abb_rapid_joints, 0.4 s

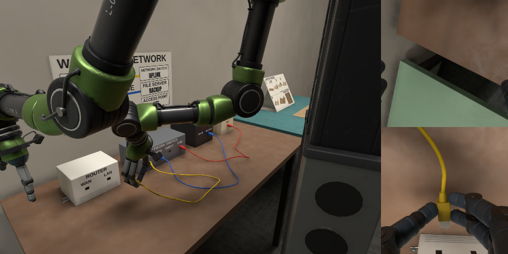R joints -45 2 89 -31 -111 -48, 390 7 102, 13 8 -99, 1 100 8, 11, tips 0 -15 145, 12 13 146, -12 13 146. L joints 0 27 64 0 -111 0, 639 222 150, 34 0 -94, -94 0 -34, 126, tips 0 75 145, 12 -74 147, -12 -74 147. Torso joints 790. Base. Camera -40 490 514, 41 -84 -35, -90 -44 0
T_ROB_R: MoveAbsJ [-45.2,2.3,89.0,-30.9,-111.4,-47.6], vmax, fine, tool0;
T_ROB_R: g_MoveTo 10.8;
T_ROB_R: Set_thumb [0.0,-15.2,145.0];
T_ROB_R: Set_index [11.5,12.6,146.3];
T_ROB_R: Set_middle [-11.5,12.7,146.5];
T_ROB_L: MoveAbsJ [0.2,27.0,64.2,0.1,-111.2,-0.2], vmax, fine, tool0;
T_ROB_L: g_MoveTo 126.1;
T_ROB_L: Set_thumb [0.0,75.2,145.4];
T_ROB_L: Set_index [11.5,-74.1,146.5];
T_ROB_L: Set_middle [-11.5,-74.1,146.5];
Set_torso [789.9];
Set_base [0.0,0.0,0.0];

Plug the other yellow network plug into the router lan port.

T_ROB_R: MoveAbsJ [-40.3,10.6,74.8,-28.7,-109.9,-44.2], vmax, fine, tool0;
T_ROB_R: g_MoveTo 0.0;
T_ROB_R: Set_thumb [0.0,-9.9,143.3];
T_ROB_R: Set_index [11.5,7.4,144.3];
T_ROB_R: Set_middle [-11.5,8.5,145.2];
T_ROB_L: MoveAbsJ [0.1,27.1,64.1,0.0,-111.2,-0.1], vmax, fine, tool0;
Set_base [-0.1,-0.2,0.0];
